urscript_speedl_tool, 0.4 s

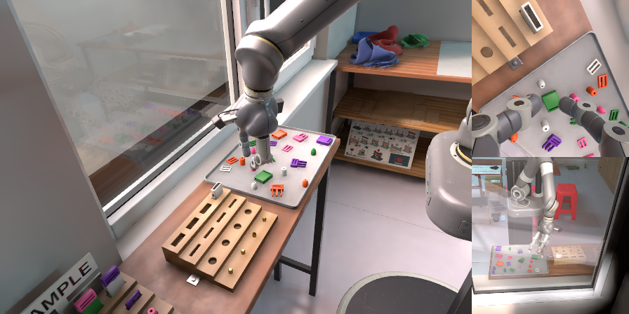R 2 433 643, -13 97 20, -40 -24 89, 20, tips 0 -23 176, 30 124 157, 0 21 178, -30 124 157. Camera 552, -5 56 83, 100 8 0

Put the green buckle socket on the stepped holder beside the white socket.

speedl(in_tool([-0.031, 0.025, 0.031, 0.15, -0.41, -0.45]), a=5)
rq_move(221)
set_thumb([0.000, 0.000, 0.000])
set_index([0.000, 0.000, 0.000])
set_middle([0.000, 0.000, 0.000])
set_ring([0.000, 0.000, 0.000])
